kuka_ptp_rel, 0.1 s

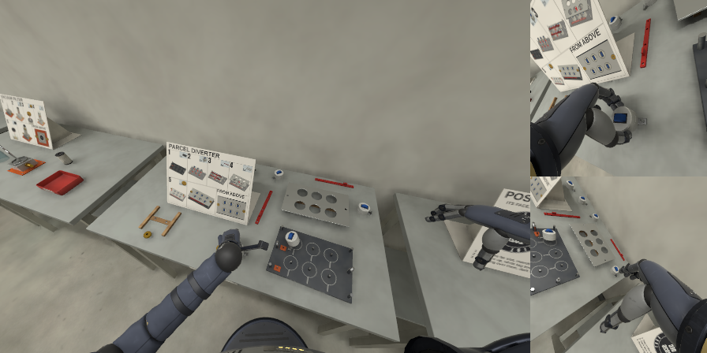R joints -27 43 64 132 78 -98 -10, 301 -459 313, 0 0 -100, 98 20 0, 96, tips 15 -12 123, 21 106 124, 4 106 125, -13 107 122, -28 104 102. L joints 4 19 -45 112 -16 -82 60, 417 95 33, 0 0 -100, -98 -20 0, 46, tips 15 -13 124, 24 -73 126, 7 -74 126, -10 -40 66, -21 -39 59. Torso joints 855. Base. Camera 131 -3 718, 70 -3 -71, -4 -100 0

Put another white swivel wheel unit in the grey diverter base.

L: PTP_REL {A1 0.06, A2 -0.03, A3 0.03, A4 0.12, A5 0.05, A6 -0.14, A7 -0.07}
L: GRIP(28.8)
L: SET_thumb({thumb_x 0.9, thumb_y -10.6, thumb_z -2.1})
L: SET_index({index_x -1.0, index_y 3.4, index_z 0.0})
L: SET_middle({middle_x -1.0, middle_y 3.8, middle_z -0.2})
L: SET_ring({ring_x 0.1, ring_y -0.1, ring_z -2.6})
L: SET_little({little_x 0.0, little_y 0.0, little_z -2.0})
